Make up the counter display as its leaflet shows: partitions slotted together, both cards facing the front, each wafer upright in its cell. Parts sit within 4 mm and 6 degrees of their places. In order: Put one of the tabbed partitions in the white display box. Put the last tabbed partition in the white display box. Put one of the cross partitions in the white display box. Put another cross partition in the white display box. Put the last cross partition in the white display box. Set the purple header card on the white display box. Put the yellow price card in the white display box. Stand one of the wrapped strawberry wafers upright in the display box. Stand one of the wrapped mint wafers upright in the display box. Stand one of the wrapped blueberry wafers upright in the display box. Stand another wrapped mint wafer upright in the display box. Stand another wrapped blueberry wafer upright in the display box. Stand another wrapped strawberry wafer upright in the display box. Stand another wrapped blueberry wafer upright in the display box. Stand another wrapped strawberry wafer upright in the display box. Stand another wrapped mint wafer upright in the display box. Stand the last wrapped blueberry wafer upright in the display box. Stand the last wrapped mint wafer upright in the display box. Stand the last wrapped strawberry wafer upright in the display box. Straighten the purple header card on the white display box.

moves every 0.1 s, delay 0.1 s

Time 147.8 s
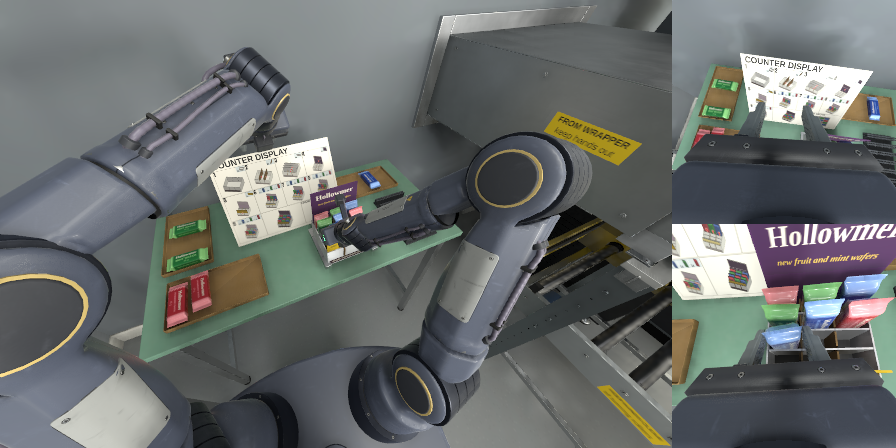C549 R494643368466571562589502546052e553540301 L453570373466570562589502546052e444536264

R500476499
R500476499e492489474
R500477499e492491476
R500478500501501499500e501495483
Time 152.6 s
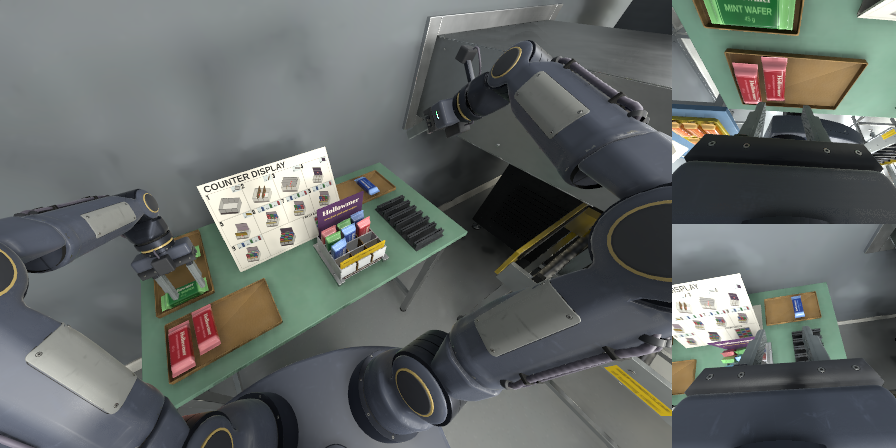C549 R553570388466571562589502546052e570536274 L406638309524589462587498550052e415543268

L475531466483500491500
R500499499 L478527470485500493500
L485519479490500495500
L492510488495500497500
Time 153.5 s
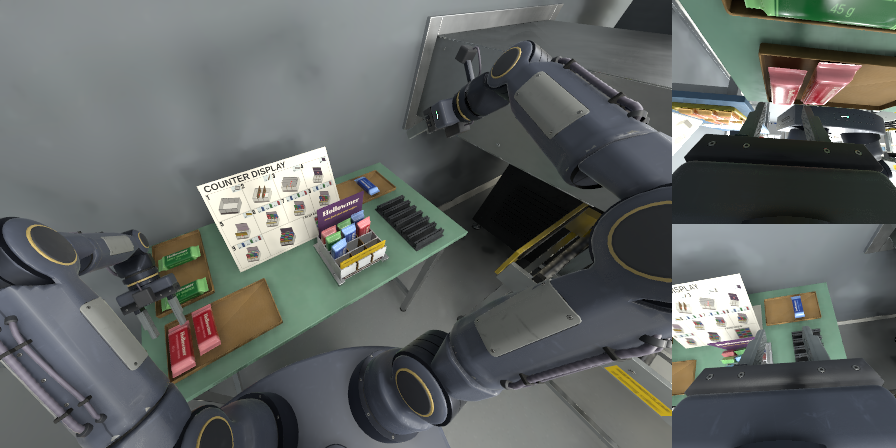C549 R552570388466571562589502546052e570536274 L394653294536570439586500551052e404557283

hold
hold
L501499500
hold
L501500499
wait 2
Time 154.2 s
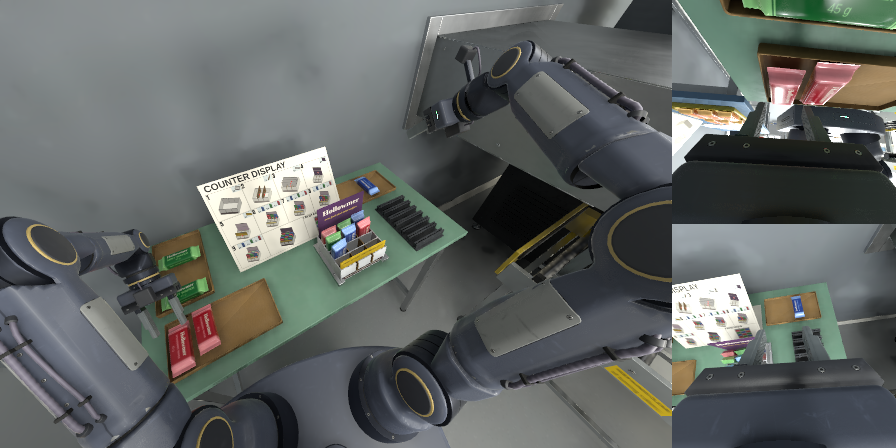C549 R552570388466571562589502546052e570536274 L394653294536570439586500551052e405557283

L499505499
L498510499500500501500
L498512500
L498512500
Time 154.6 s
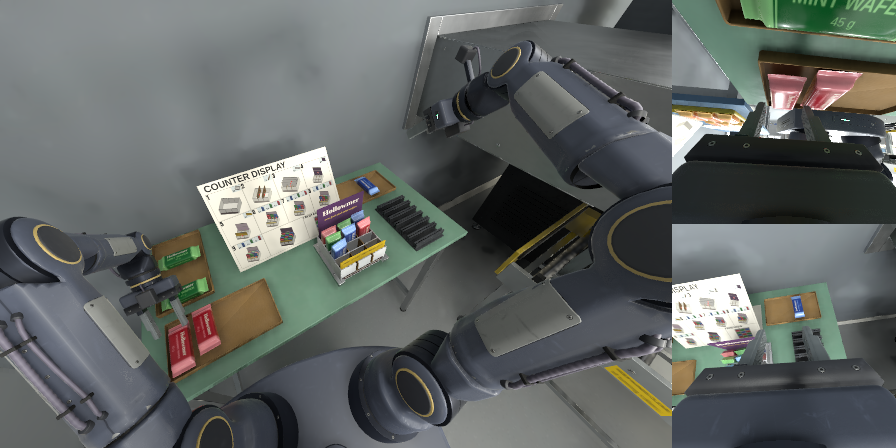C549 R552570388466571562589502546052e570536274 L394656294536571439586500551052e404559284

L499511499
L500509499
L502504500
L503501501
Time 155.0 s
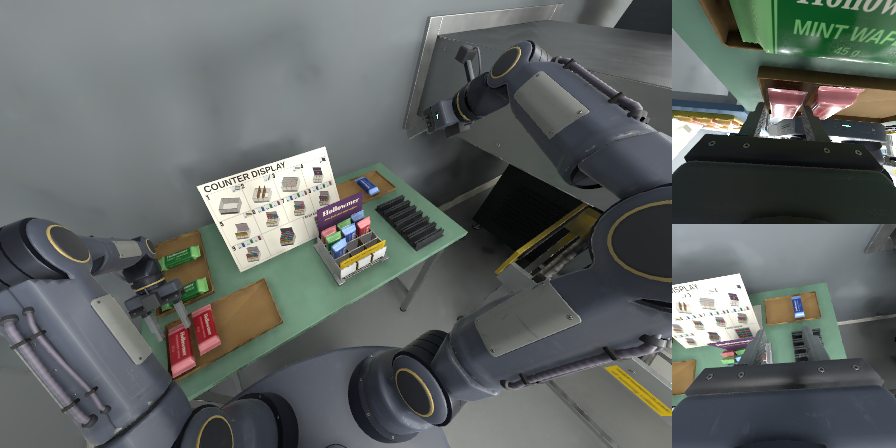C549 R552570388466571562589502546052e570536274 L393661294536571439586501551052e403561286

hold
hold
L499500499
L498502498
L499506498
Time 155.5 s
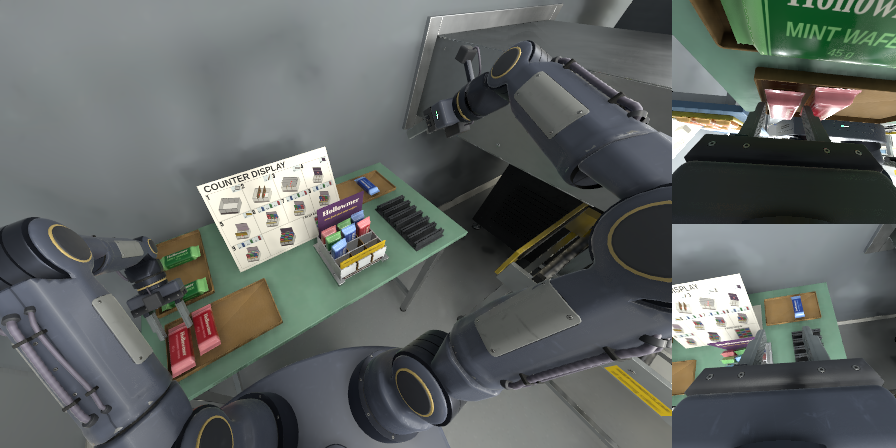C549 R552570388466571562589502546052e570536274 L394661294536571439586500551052e403562287

L500509498
L500509499
L500507499501500500490
L500506499
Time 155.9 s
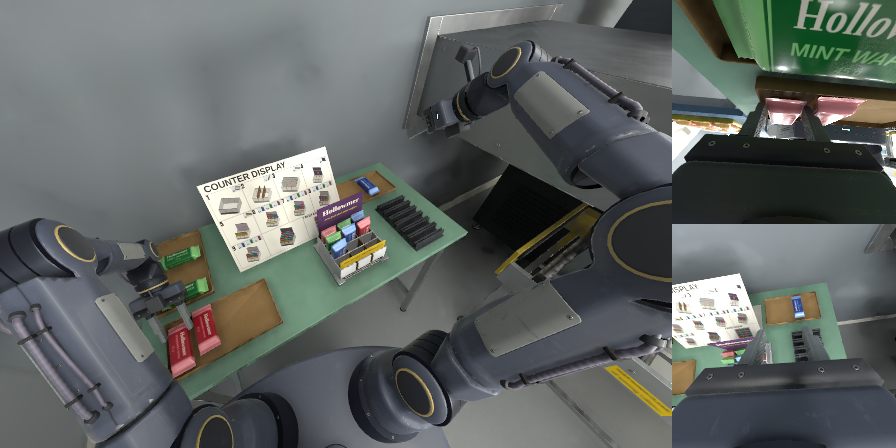C549 R552570388466571562589502546052e570536274 L394664294536570439586501551052e402564288

hold
L501505500
L501502500
L501489500
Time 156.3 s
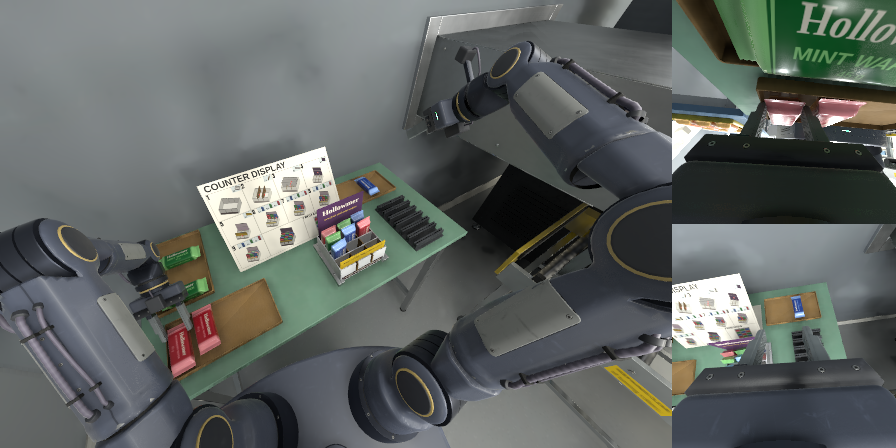C549 R552570388466571562589502546052e569536274 L393665294535570438586502551049e402564289

L502476500502501499490
L508473502503500501500
L517479505505500502500
L530479509508500503500
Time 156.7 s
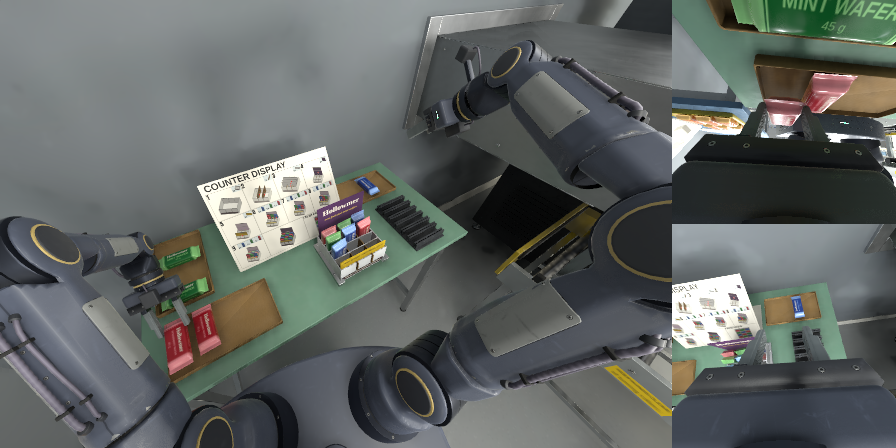C549 R553570388466571562589502546052e570537274 L396656295535573441586500551049e404558284

L540475514512499505500
L546472515514498505500
L549470515515499505500
L549470515515499506500
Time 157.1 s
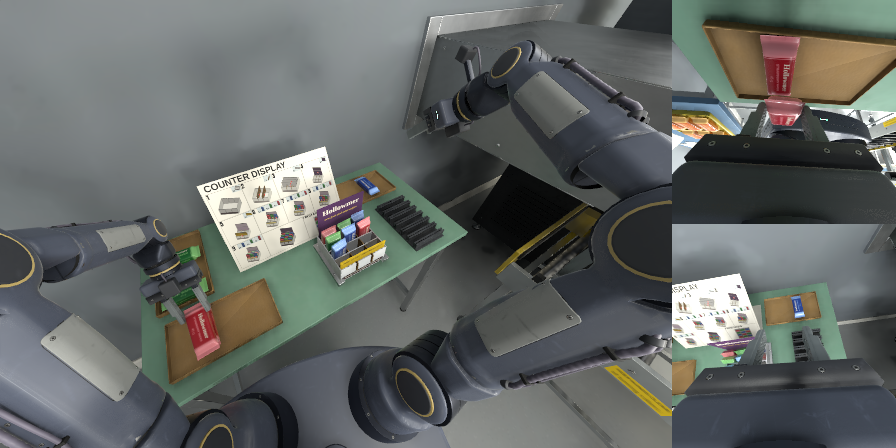C549 R552570388466571562589502546052e570536274 L411647300530584454586497551049e413546272

L549470515515498506500
L548470514515499505500
L549470514515499506500
L549471515515499507500
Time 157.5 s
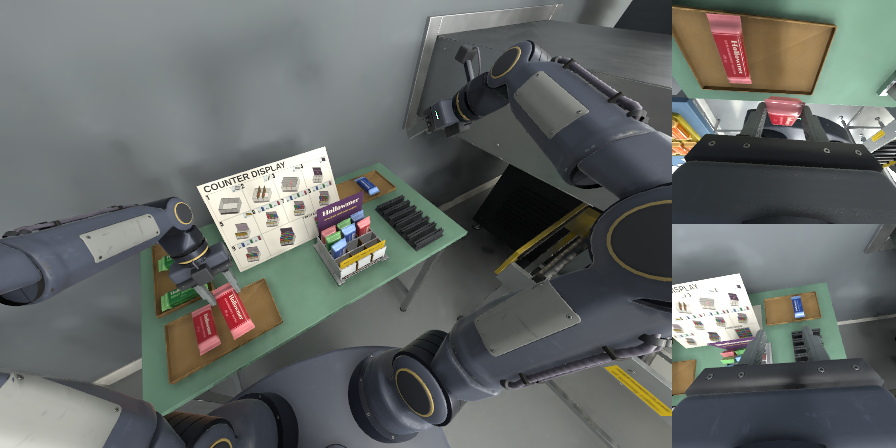C549 R552570388466571562589502546052e569536274 L436632308521595479586493551049e420537255

L550473517515499508500
L551476520515499509500
L549480523515500510500
L550483527515500511500
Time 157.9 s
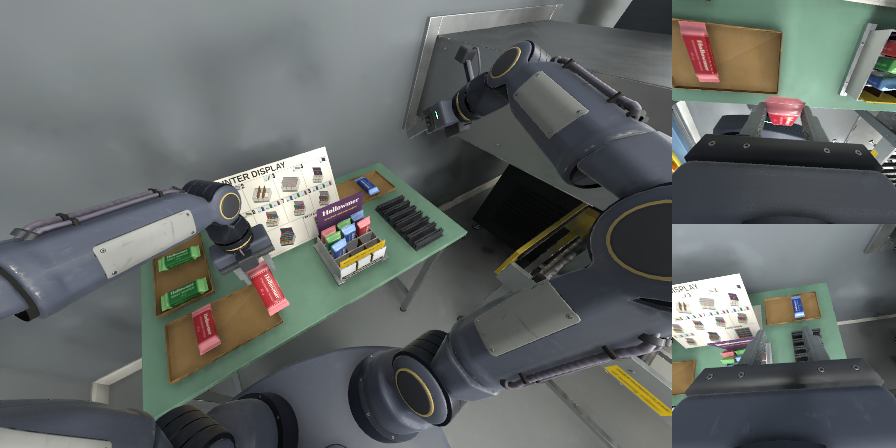C549 R552570388466571562589502546052e569536274 L458621317507600501586493551049e424535248

L551486530516499512500
L548489531515499512500
L548489532515500513500e548502523
L547490533515500513500
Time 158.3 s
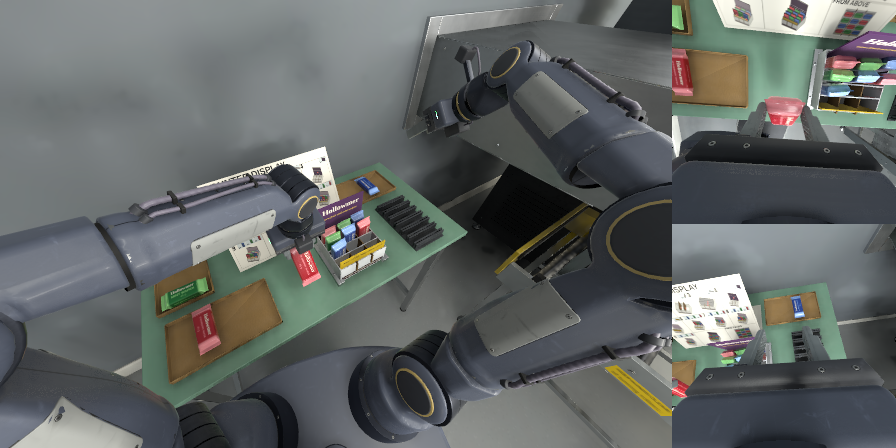C549 R552570388466571562589502546052e569536274 L480615331488596524586498550049e437534257

L546490534516499513500
L545491535515499512500
L544491535515500512500
L540492532514500511500
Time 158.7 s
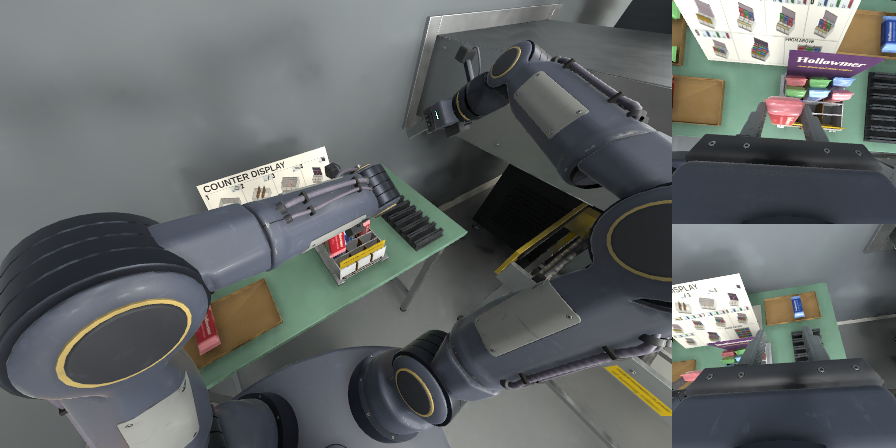C549 R552570388466571562589502546052e569536274 L501611346471585544586503551049e461538266

L535493526512500510500
L522495517508500506500
L512497510505500504500
L506497506503500503500
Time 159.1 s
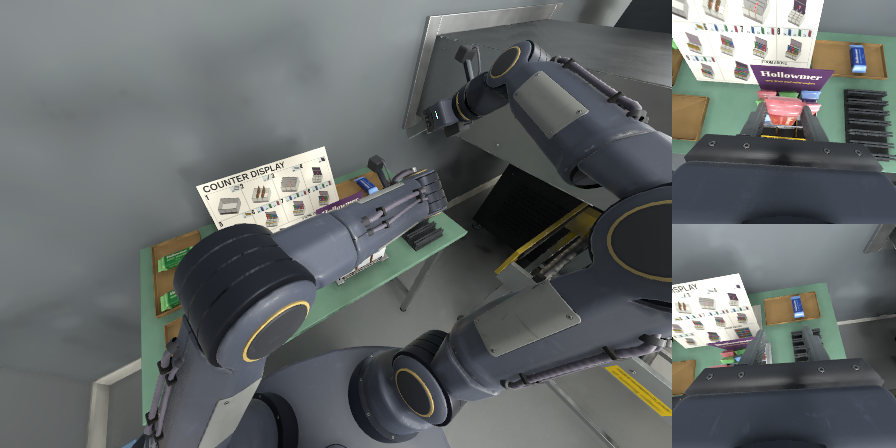C549 R552570388466571562589502546052e569537274 L514608356461573556585506552049e480547271

L505498504502500502500
L503499502
L500499500501500500500
hold
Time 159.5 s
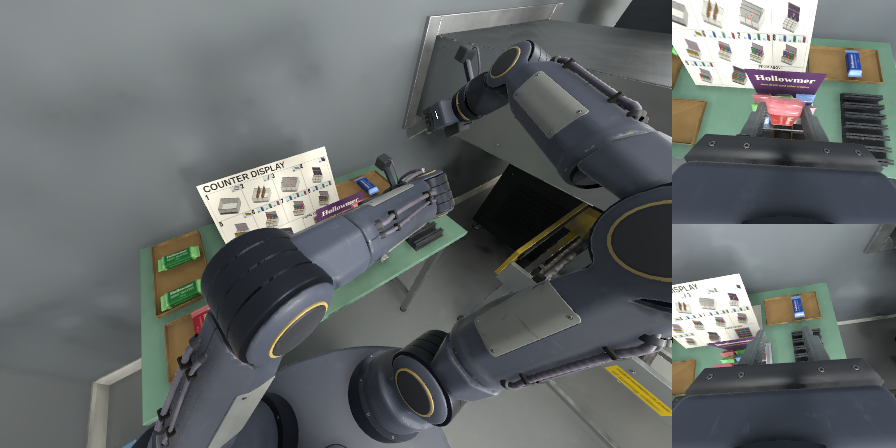C549 R552570388466571562589502546052e569536274 L517608358459571558585507552049e484550272

hold
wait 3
L498499498
hold
hold
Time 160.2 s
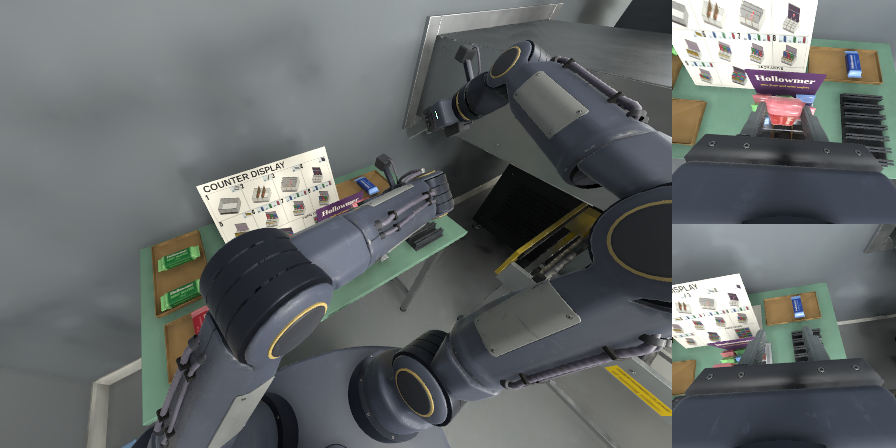C549 R552570388466571562589502546052e569536274 L516608358459570558585506552049e484549272

hold
L500509498
L500518497499501501500
L499522498
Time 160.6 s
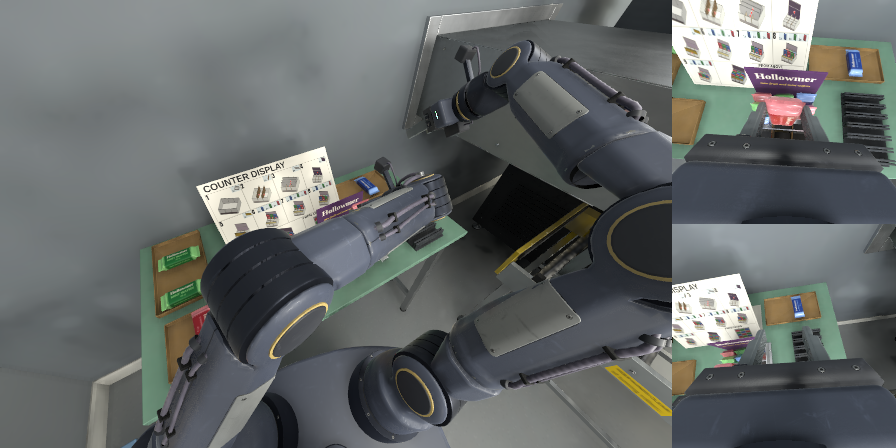C549 R552570388466571562589502546052e569536274 L516611358459570558585507552049e484550272

L499523500
L498520501
L498514501
L498507500
